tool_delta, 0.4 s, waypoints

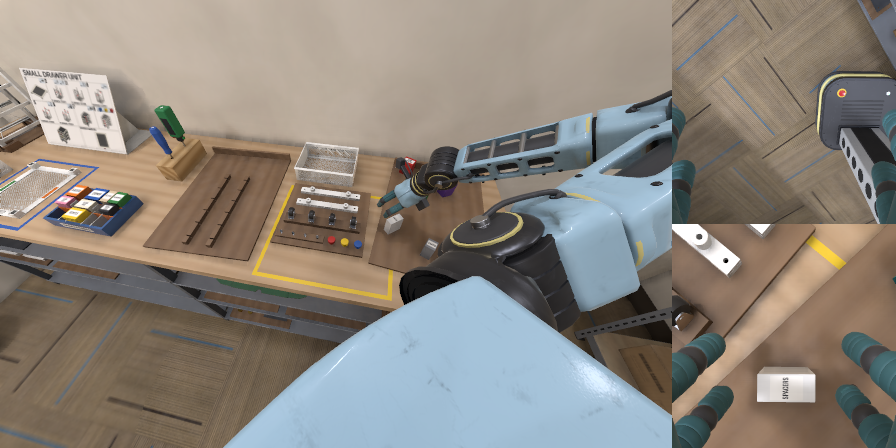R 178 501 455, -21 90 37, 87 0 49, 68, tips 19 -42 131, 19 42 131, -19 42 131, -19 -41 130. L -534 257 -112, 0 100 0, 75 0 66, 112, tips 19 66 131, 19 -66 131, -19 -66 131, -19 66 131. Base. Head -41 53. Camera 1398, 0 80 60, 100 0 0

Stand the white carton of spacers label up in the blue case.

R485502526500500500475t500509500i500487500m500487500r500513500 L500500500500500500500 B499499500 E501500
